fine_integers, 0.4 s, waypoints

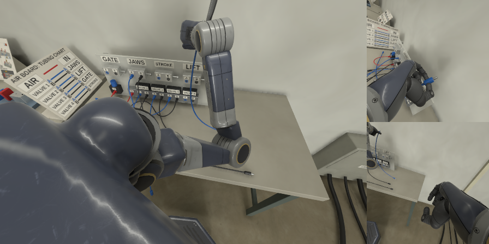R 381 -474 1271, 1 45 -90, 82 51 26, 10, tips 17 29 106, 18 64 108, 6 44 74, -10 40 66, -21 39 59. L 495 448 1334, 88 32 -35, 35 -93 3, 2, tips 19 -34 106, 18 -58 108, 6 -45 62, -10 -43 55, -22 -43 50. Base. Head 50 50. Camera 83 57 1515, 41 49 -77, 77 -64 0
38088,-47443,127083,-13311,-25456,-6041,959,1722,2935,10646,1766,6410,10807,643,4377,7380,-977,4011,6633,-2110,3897,5926,49454,44810,133391,-23926,-4632,-16775,248,1858,-3393,10601,1835,-5755,10799,645,-4526,6165,-1019,-4331,5476,-2229,-4258,5016,0,0,0,8722,8716

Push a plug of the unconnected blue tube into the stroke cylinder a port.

38091,-47403,127091,-13310,-25457,-6042,940,1724,3007,10588,1763,6403,10807,638,4405,7379,-983,4015,6640,-2152,3968,5860,47264,49424,130144,-24013,-5957,-15203,14,1987,-4278,10214,2046,-4736,10242,644,-4597,6174,-1036,-4344,5405,-2186,-4264,5022,18,17,-4,8699,8716
